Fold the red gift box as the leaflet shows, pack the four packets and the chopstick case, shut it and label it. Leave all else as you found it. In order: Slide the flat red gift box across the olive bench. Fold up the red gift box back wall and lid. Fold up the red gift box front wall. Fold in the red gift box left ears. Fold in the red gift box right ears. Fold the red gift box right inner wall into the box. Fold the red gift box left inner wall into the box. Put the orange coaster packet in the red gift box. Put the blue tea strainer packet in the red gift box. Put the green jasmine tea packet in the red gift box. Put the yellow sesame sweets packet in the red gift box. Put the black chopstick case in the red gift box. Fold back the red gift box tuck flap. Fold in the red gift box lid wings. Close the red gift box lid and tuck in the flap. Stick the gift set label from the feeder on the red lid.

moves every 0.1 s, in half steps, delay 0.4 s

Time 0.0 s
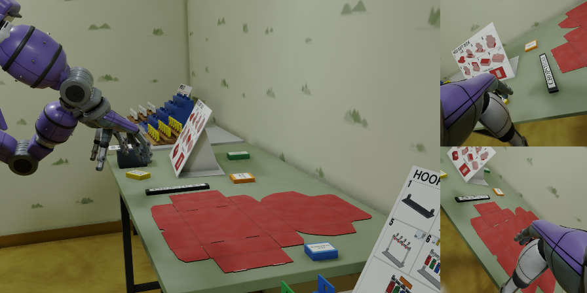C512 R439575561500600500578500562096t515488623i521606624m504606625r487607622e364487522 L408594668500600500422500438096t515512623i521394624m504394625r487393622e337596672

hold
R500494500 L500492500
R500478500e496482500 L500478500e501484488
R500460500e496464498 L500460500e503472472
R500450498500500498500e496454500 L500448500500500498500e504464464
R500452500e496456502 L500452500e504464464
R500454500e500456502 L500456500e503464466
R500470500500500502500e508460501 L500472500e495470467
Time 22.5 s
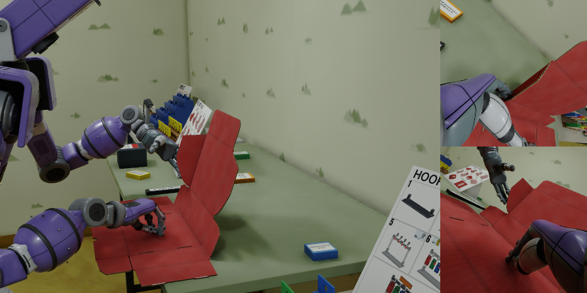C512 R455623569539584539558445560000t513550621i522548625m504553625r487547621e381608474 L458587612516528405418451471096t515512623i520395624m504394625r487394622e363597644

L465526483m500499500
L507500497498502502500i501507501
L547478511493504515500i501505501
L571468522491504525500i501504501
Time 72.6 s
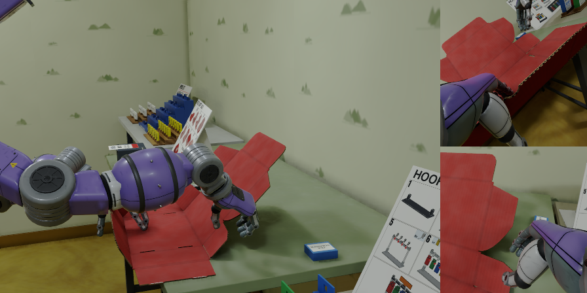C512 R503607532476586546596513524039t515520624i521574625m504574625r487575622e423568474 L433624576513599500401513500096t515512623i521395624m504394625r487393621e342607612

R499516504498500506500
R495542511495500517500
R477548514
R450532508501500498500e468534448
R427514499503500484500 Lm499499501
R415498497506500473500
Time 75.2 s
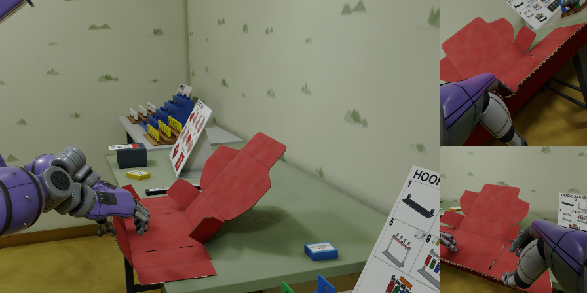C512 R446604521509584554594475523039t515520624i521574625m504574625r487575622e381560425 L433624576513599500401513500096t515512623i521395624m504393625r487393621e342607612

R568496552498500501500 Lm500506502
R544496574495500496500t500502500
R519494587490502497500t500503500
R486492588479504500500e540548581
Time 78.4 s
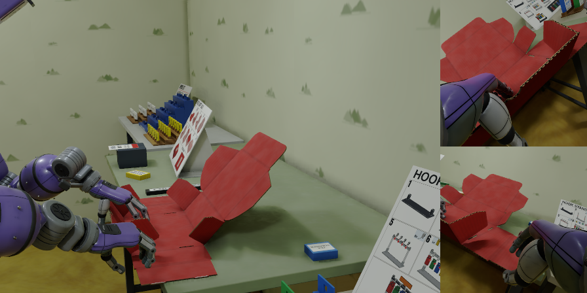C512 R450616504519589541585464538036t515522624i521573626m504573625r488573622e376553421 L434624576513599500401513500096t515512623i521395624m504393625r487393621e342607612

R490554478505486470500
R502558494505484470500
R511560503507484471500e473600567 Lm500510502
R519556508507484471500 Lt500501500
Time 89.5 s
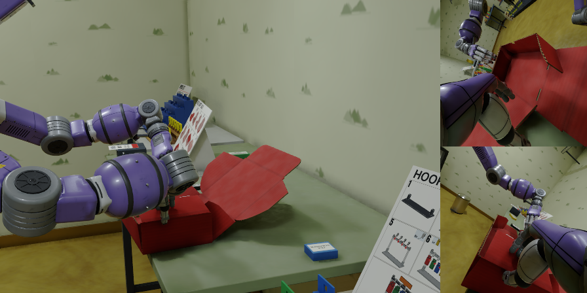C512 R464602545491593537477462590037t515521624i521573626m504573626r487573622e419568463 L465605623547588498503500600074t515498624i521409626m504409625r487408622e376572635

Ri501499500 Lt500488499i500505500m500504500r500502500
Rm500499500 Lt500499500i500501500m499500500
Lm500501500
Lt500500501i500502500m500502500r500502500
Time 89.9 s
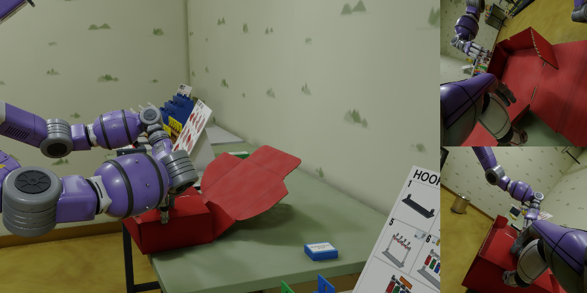C512 R464603545491593537477462590037t515521624i520573625m504573625r487573622e419568463 L465609623547588499503500600055t515488624i521419625m504418625r487418622e376573634

Ri500500501 Lt500496500i500505500m500505500r500505500
hold
Lt500496500i500505500m500505500r500505500
Lt500496500i500505500m500505500r500505500
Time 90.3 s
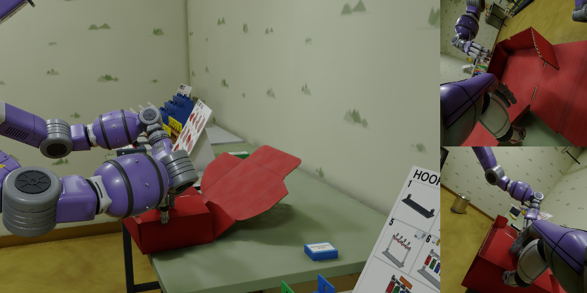C512 R464603545491593537477462590037t515521624i521573625m504573625r487573622e419568463 L465609623547588499502500600050t515485624i521420625m504420625r487419622e376573634

Ri500499500m500501500 Li500506500m500505500r500505500
Lt500496500i500506500m500505500r500505500
Lt500496500i500506500m500505500r500505500
Lt500496500i500506500m500505500r500505500
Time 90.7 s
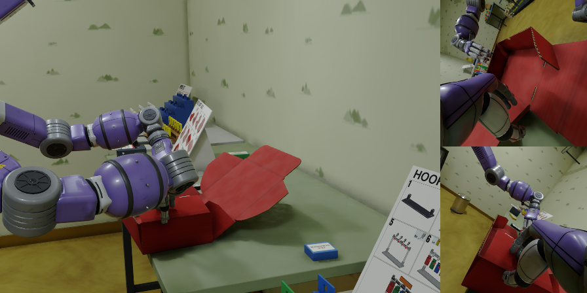C512 R464602545491593537477462590036t515521624i521573626m504572625r487573622e419568463 L465609623547588499502500600039t515480624i521426626m504426625r487425622e376573634

Lt500496500i500506500m500505500r500505500
Lt499496500i500506500m500505500r500505500
Lt499495500i500506500m500505500r500505500
Lt500495500i500506500m500505500r500505500
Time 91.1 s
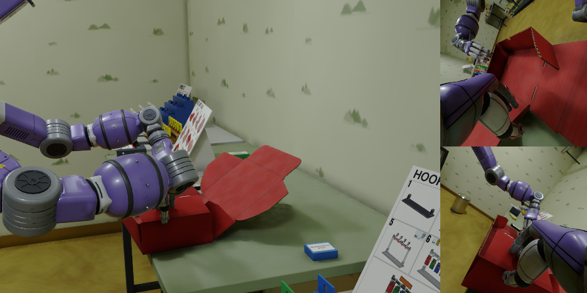C512 R464602545491593537477462590037t515521624i521573626m504573625r487573622e419568463 L465609623547588499502500600028t516475624i521434626m504432625r487431622e376573634

Ri500500499 Lt500495500i500506500m500505500r500505500
Lt500495500i500506500m500505500r500505500
Lt500495500i500506500m500505500r500505500
Ri500499500 Lt500499500i500502499m500505500r500505500
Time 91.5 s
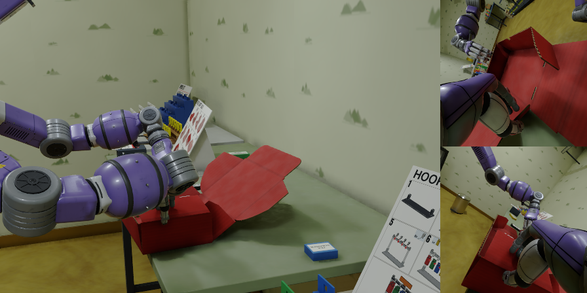C512 R464602545491593537477462590037t515521624i521572626m504573625r487573622e419568463 L465609623547588499502500600016t515470625i521441626m504438625r487438622e376573634

Lm500505500r500505500
Rm500499500 Lt500496499i500505499m500500499r500506500
Lt501490497i500508498m500500499r500507500
Lt501485496i499511497m500501499
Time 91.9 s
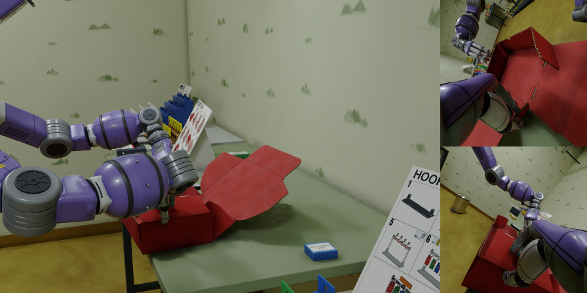C512 R464603545491593537477462590037t515521624i521573625m504573625r487573622e419568463 L465609623547588499502500600006t515467625i521446627m504444625r487444622e376573634

Lt501483494i499512495
L501502502i499511496m500502499
Lt501485495
Lt501487496
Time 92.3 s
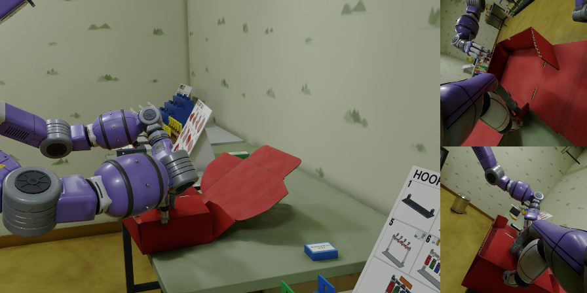C512 R464603545491593537477462590037t515521624i521573625m504572625r487573622e419568463 L465609623547588498503500600004t515466625i521447626m504446624r487451622e376573634

Ri500498500 L498502499
Ri500498501 L493502488502486499500
L487500473502470499500
L477504466501468498500
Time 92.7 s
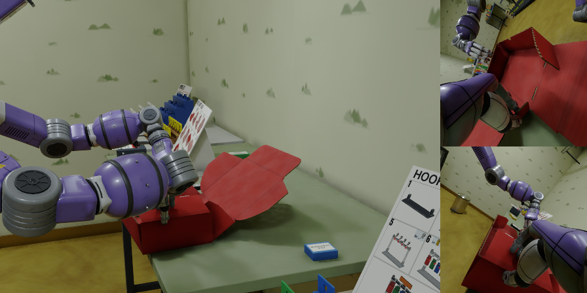C512 R464603545491593537477462590037t515521624i521573625m504572625r487573622e419568463 L465609623547588498502501600001t516463624i522446627m504449623r487453622e376573634

Rm500501500 L471510464501470496500i498513495r501502499
L467522463502472494500
L465532464500476494500i499509496r501505498
Ri500499499 L468544467500480494500t503486495i500507497
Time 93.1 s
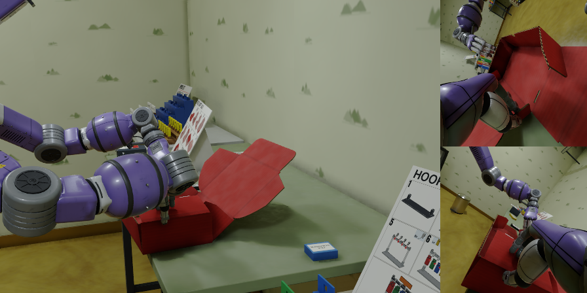C512 R464602545491593537477462590036t515521624i521572626m504572625r487573622e419568463 L463608619548588507486500599000t515463624i521448626m504449623r487452622e369580635

L477552474502484494500t504485495i500505498r501506497
L486540485501490496500i500504499r502507497
R500506500 L497520495
hold
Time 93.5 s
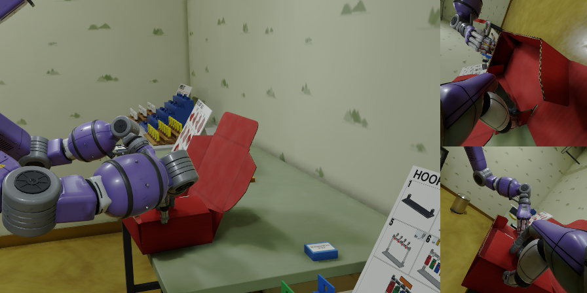C512 R464602545491593537477462590037t515521624i521572626m504573625r487573622e419568463 L456613612550585517469500595000t513465624i520452625m504449623r487450623e357588635

Ri501500500 L501508502
hold
Ri500501500 Lr501507496
hold
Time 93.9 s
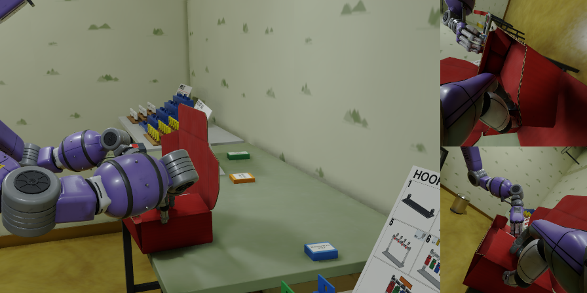C512 R464602545491593537477462590036t515521624i521572625m504573625r487573622e419568463 L454617610552583519465500594000t514464624i521451625m504449623r488450623e353591634

R509506505496494499500
R528510513490484497500i500500501 Lr501506497
R534518519485482495500i500500501
R525526520477486493500 Lt504486496
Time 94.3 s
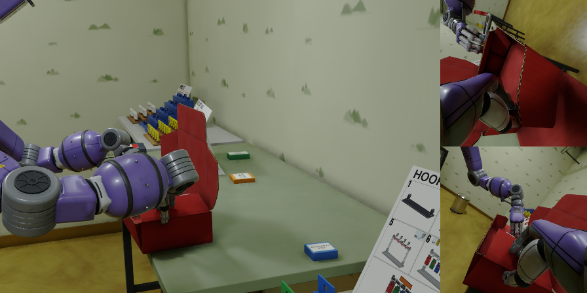C512 R464602545491593537477462590037t515521624i521572625m504573625r487573622e419568463 L454617610552583519465500594000t514464624i521451625m504449623r487450622e353591634

R512536516472490489500i500499500
R503546509471494487500m500500501
R501556509471492487500
R501556509470490489500
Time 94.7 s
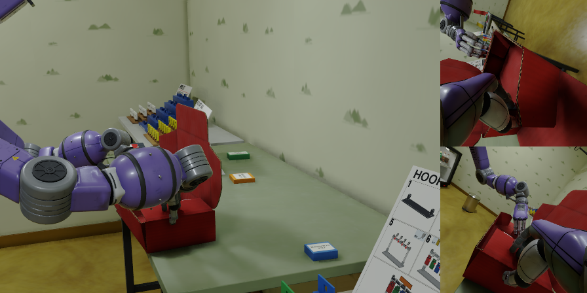C512 R469605548490596526466472590037t515521624i521573626m504572624r487573622e425564474 L454617610551584520465500594000t514464624i521451625m504449623r487451622e353591634

R503542505478490491500
R502522501
hold
Rm500499500
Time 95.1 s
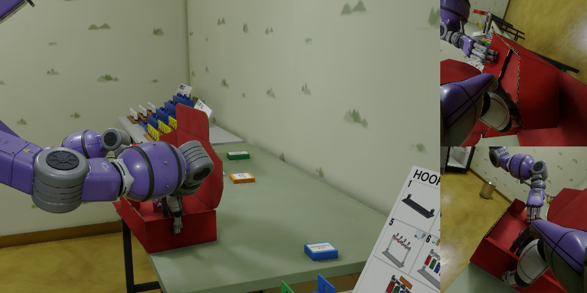C512 R470615549498600505459495591037t515521624i521573626m504573625r487573622e427563482 L454617610551584519465500594000t515464624i521450625m504449623r487451622e353591634

R500502500
Ri499498499
R504508501498498499500m499499500
R507518504495496496500
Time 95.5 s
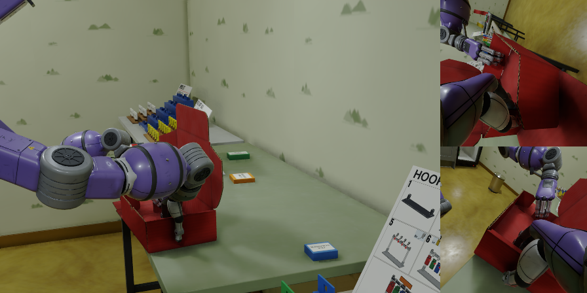C512 R470617549500600501456499590037t515521624i521573626m504573625r487573622e428563483 L454617610551584519465500594000t515464624i521450625m504449623r487451622e353591634

R508522507493496496500i500498500
R511520505493496496500m500499500
R511514503494496498500
R506508502m501499500
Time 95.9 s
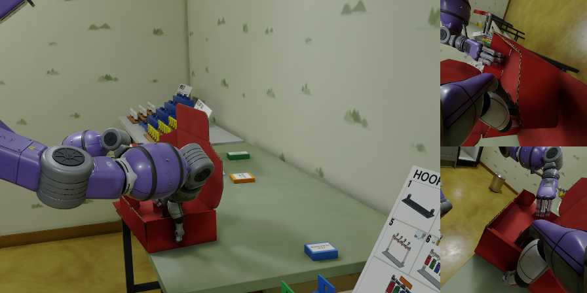C512 R471619550501600499455501589037t515521624i520573625m503573625r487573622e428563485 L454617610551584519465500594000t515464624i521450625m504449623r487451622e353591634

hold
hold
Ri501499500
R502504499t500504500i501500500r500495500
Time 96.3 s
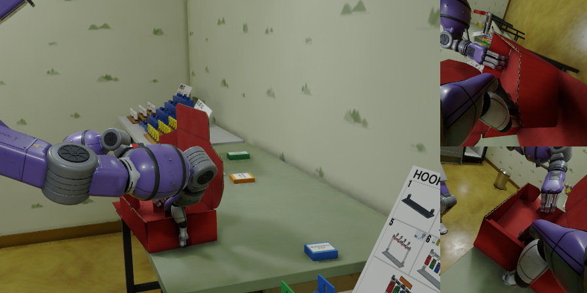C512 R472622550502600495453505588036t515521624i521572625m504572625r487573622e429563490 L454617610551584519465500594000t515464624i521450625m504449623r487451622e353591634

R503504497499500498500i500501500
R503504497502500501500t500504500r500495500
R504504495512500508500t500504500
R504502493523500513500r500499500
R506500494529500515500t500503500
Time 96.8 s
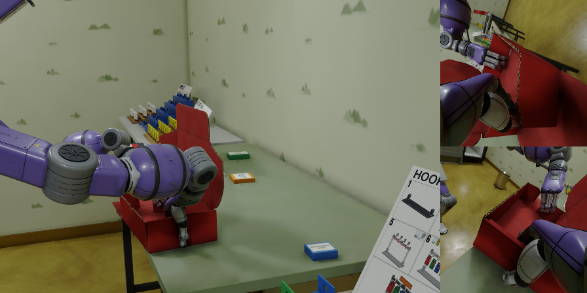C512 R472622550503600495453505588034t515523624i521573625m504572625r487569622e429563489 L454617610551584519465500594000t515464624i521450625m504449623r487451622e353591634

R506500495531500516500t500503500r500499499
R506500495531500516500t500503500 Lt504486495r501506497
R503500497523500513500t500505499i500497500m500497499r500497499
Rt501518494i500489498m500493498
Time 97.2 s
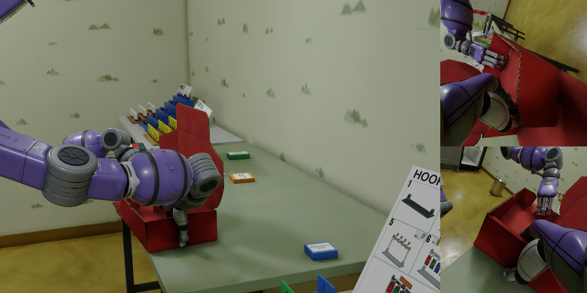C512 R473622550495599510453489588031t515527624i521574625m504572626r487570622e428564491 L454617610551584519465500594000t515464624i521450625m504449623r487451622e353591634

Rt503530488i500482496m500490497r501494498
Rt504533486i500482495m500490497r501494498
Rt504532486i499482495m500489497r501494499
Rr500495499
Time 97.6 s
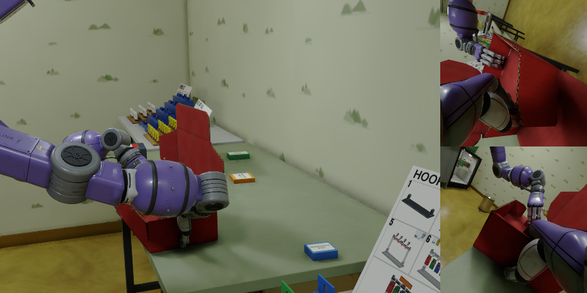C512 R473622549486596526455471584027t515529624i521572625m504571625r487569622e428564497 L454617610551584519465500594000t515463624i521450625m504449623r487451622e353591634

R499500504493500496500
R498502506481500488500r500495499
R498504506470500482500t503532485
R498506506464502481500
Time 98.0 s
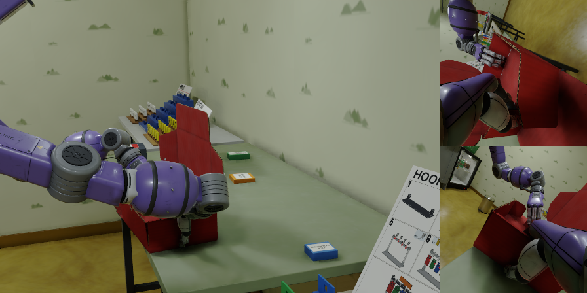C512 R473622549486596525455471584022t516531624i521569625m504569625r488568621e428564497 L454617610551584519465500594000t515463624i521450625m504449623r487451622e353591634

R499506502471502485500
R501508498t503534484i500485496m501493498
R504508495501500502500 Lt504487496r502507496
R505508491517500512500
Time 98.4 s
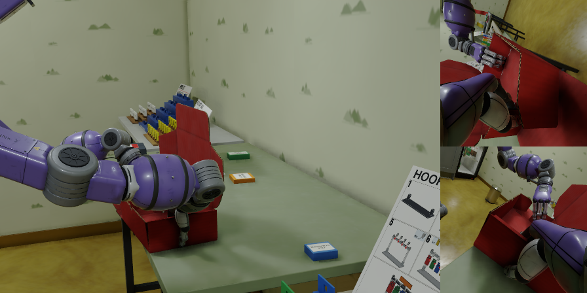C512 R473621550497600507452492588022t516530624i520568624m504567624r487566621e428564490 L454617610551584519465500594000t515463624i521450625m504449623r487451621e353591634

R505508491528500517500
R505506491532500518500
R504506495525502514500t503531485i500483495m500491497r501495499 Li500505498r501505497
Rt503528487r501494498
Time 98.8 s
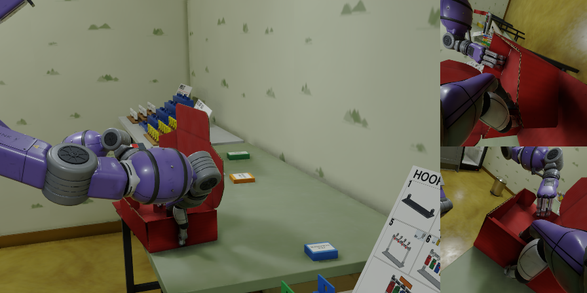C512 R473621550496600509452490587022t516531624i521568624m505568624r487566621e428564490 L454617610551584519465500594000t515464624i521450625m504449623r488452621e353591634

R499502502504500501500
hold
hold
hold
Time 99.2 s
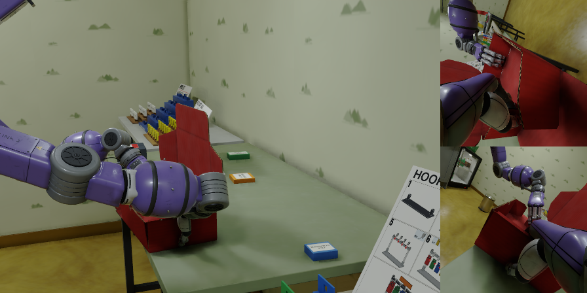C512 R473622549487596526455471584016t516536622i521568625m505567624r488566622e428564495 L454617610551584519465500594000t515464624i521450625m504449623r488452621e353591634

R499502504485500493500
R498502506471500485500
R496504507466500481500t503528488i499483495m500491498r500496499
R496506507468502482500
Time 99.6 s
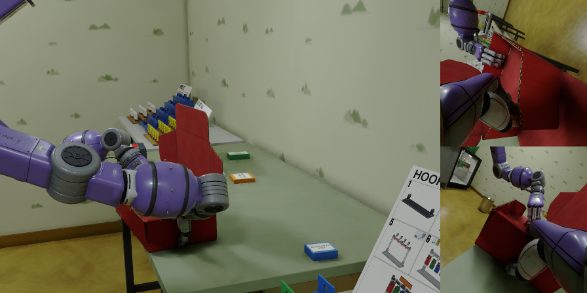C512 R473622549487596526455471584015t516537622i522566624m504566624r488565621e428564496 L454617610551584519465500594000t515464624i521451625m504449623r488452621e353591634

R499506504478502489500t503530486
R502508499494500498500
R504508495512500508500
R504506493527500514500
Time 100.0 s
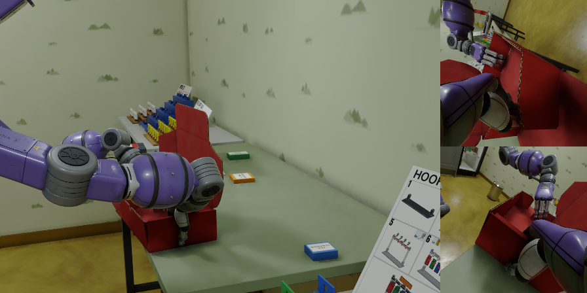C512 R473622550497600507452492588014t516535623i521565624m504564623r488563620e428564491 L454617610551584520465500594000t515464624i521451625m504449623r488452621e353591634

R504506493532500518500
R504504493530500518500
R503502497520500510500
hold
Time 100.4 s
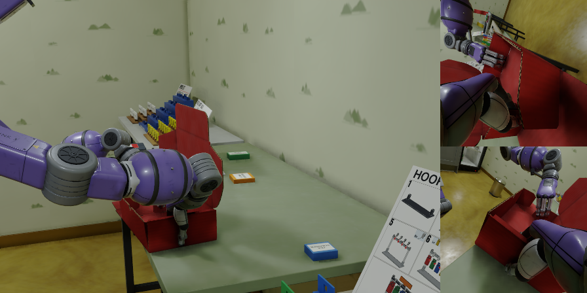C512 R473622549494599511453487587013t516536623i521564624m504564624r488563620e428564490 L454617610551584519465500594000t515464624i521451625m504449623r488452621e353591634

Rt503526487i499485494r500496499
hold
R499500504500500500500
R500500506489500495500
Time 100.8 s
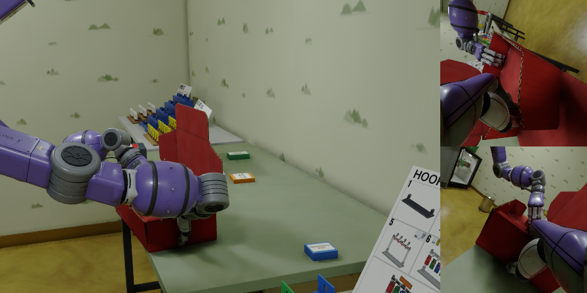C512 R473622549487596525455472584010t516539622i521564624m504563624r488563621e428564496 L454617610551584519465500594000t515464624i521451625m504449623r488452621e353591634

R498502508475500486500
R497502510468500482500t503527487i499484495m500492498r500497500
R497504510469500484500
R498504506482500490500
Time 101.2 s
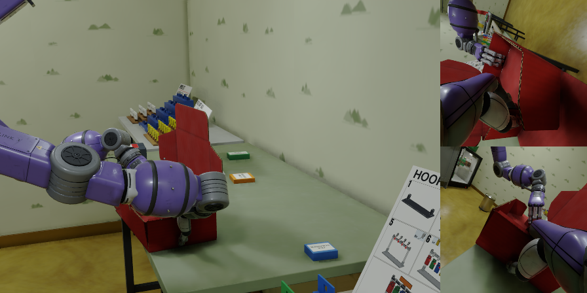C512 R473622549489597521454476586008t515539622i521563624m504562624r488562620e428564494 L454617610551584520465500594000t516464624i521451625m504449623r488452620e353591634

R499504502497500497500t504529485i499486495m500494498r500497499 Lt504485495r500503498
R502502499513500506500i500485494m500493497
R503502497526500516500t503528486
R504502495534500519500
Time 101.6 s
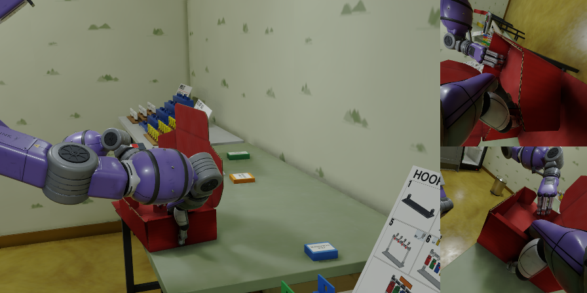C512 R473622549500600501452499588003t515541622i521560623m504559624r488559621e429563490 L454617610551584520465500593000t516464624i521451625m504449623r488453620e353591634

R504500495534500519500
R502500499522500511500
R500500500
hold
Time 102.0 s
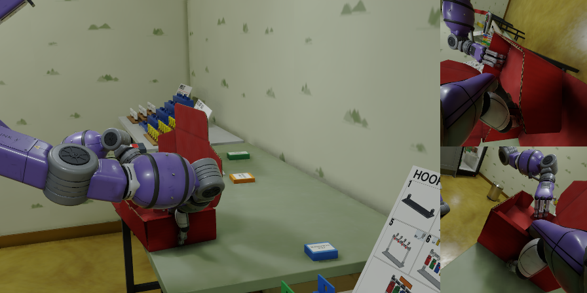C512 R473622549493599513453485587003t516542622i522560624m504560624r487559620e428564491 L454617610551584520464500593000t516464624i521451625m504449623r487453620e353591634

hold
R498500499507500504500 Lt503485495r501502499
R502500501500500500500
hold
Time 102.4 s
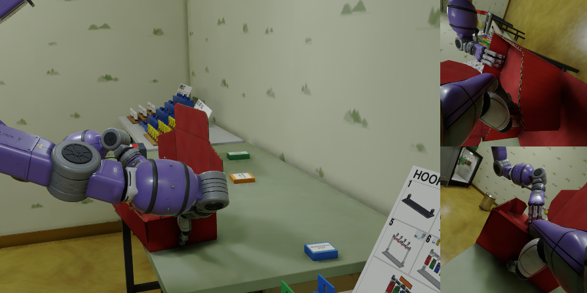C512 R474622549488597523454474585004t516540622i522560623m504559624r487559620e428564496 L454617610551584520465500594000t516464624i521451625m504449623r487453620e353591634

Rr501496499
hold
Rt503524489i498487496m501494498r501496499
R496500501500500500500t501510496i499495498m500498499r500499499
